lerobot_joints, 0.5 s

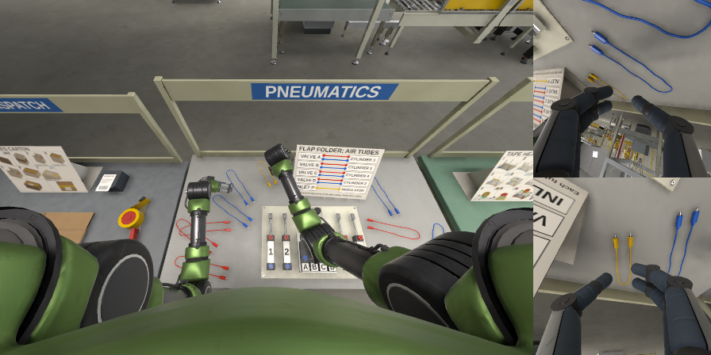R joints -23 15 89 -34 -87 -92, 592 -56 159, 18 20 -96, -46 88 9, 26, tips 0 -22 146, 12 21 147, -12 21 147. L joints 6 -11 111 -7 -60 -107, 511 202 142, 40 -49 -78, 49 83 -26, 26, tips 0 22 145, 12 -21 146, -12 -21 146. Torso joints 798. Base. Head 0 60. Camera 99 1 937, 50 0 -87, 0 -100 0
{"right_j1.pos": -22.7, "right_j2.pos": 14.7, "right_j3.pos": 89.0, "right_j4.pos": -33.6, "right_j5.pos": -87.3, "right_j6.pos": -92.2, "right_grip.pos": 21, "right_thumb_x.pos": 0.0, "right_thumb_y.pos": -22.3, "right_thumb_z.pos": 145.7, "right_index_x.pos": 11.5, "right_index_y.pos": 20.8, "right_index_z.pos": 146.6, "right_middle_x.pos": -11.5, "right_middle_y.pos": 20.8, "right_middle_z.pos": 146.7, "left_j1.pos": 5.6, "left_j2.pos": -11.5, "left_j3.pos": 111.1, "left_j4.pos": -6.6, "left_j5.pos": -59.9, "left_j6.pos": -107.3, "left_grip.pos": 20, "left_thumb_x.pos": 0.0, "left_thumb_y.pos": 22.1, "left_thumb_z.pos": 145.4, "left_index_x.pos": 11.5, "left_index_y.pos": -20.9, "left_index_z.pos": 146.1, "left_middle_x.pos": -11.5, "left_middle_y.pos": -20.9, "left_middle_z.pos": 146.1, "t1.pos": 797.9, "forward.pos": 0.0, "left.pos": 0.0, "turn_left.pos": 0.0, "pan.pos": 0.1, "tilt.pos": 59.9}

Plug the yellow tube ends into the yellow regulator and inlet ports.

{"right_j1.pos": -25.7, "right_j2.pos": 27.0, "right_j3.pos": 55.1, "right_j4.pos": -40.2, "right_j5.pos": -84.2, "right_j6.pos": -84.1, "right_grip.pos": 21, "right_thumb_x.pos": 0.0, "right_thumb_y.pos": -22.2, "right_thumb_z.pos": 146.0, "right_index_x.pos": 11.5, "right_index_y.pos": 21.1, "right_index_z.pos": 147.0, "right_middle_x.pos": -11.5, "right_middle_y.pos": 21.1, "right_middle_z.pos": 147.0, "left_j1.pos": -4.6, "left_j2.pos": -10.8, "left_j3.pos": 102.2, "left_j4.pos": -12.7, "left_j5.pos": -54.7, "left_j6.pos": -99.6, "left_grip.pos": 21, "left_thumb_x.pos": 0.0, "left_thumb_y.pos": 22.3, "left_thumb_z.pos": 145.4, "left_index_x.pos": 11.5, "left_index_y.pos": -21.2, "left_index_z.pos": 146.2, "left_middle_x.pos": -11.5, "left_middle_y.pos": -21.2, "left_middle_z.pos": 146.2, "t1.pos": 797.9, "forward.pos": 0.1, "left.pos": 0.1, "turn_left.pos": 0.0, "pan.pos": 0.1, "tilt.pos": 59.9}
